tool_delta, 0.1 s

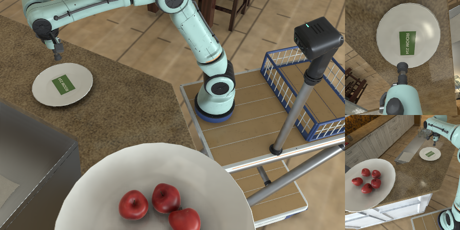R -379 703 783, 0 100 0, -67 0 -74, 40. Camera 817, 0 79 61, 100 0 0

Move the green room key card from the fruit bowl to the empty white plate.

done
